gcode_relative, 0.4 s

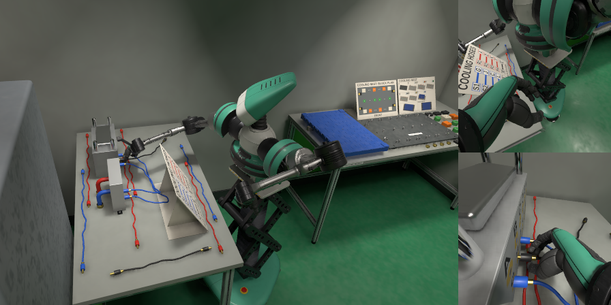R 466 -604 909, 40 -25 -88, -54 -84 -1, 22, tips 13 28 124, 24 63 125, 6 66 125, -10 43 56, -22 42 51. L 254 291 1143, -35 20 -92, 32 94 9, 29, tips 15 -25 124, 24 -69 125, 7 -68 125, -10 -40 66, -21 -39 60. Base. Camera 977 1014 2093, -51 -65 -56, -82 57 8

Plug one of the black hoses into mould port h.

T1 G91 G1 X-10.8 Y1.5 Z-2.6 A3.4 B-8.7 C-8.8 S24.1
T1 M100 (thumb) 1.4 -0.9 0.0
T1 M100 (index) -0.5 1.0 -0.1
T1 M100 (ring) 0.2 -3.2 7.1
T1 M100 (little) -0.9 -1.2 4.8
T2 G91 G1 X0.0 Y0.0 Z0.0 A0.0 B0.0 C0.0 S29.2
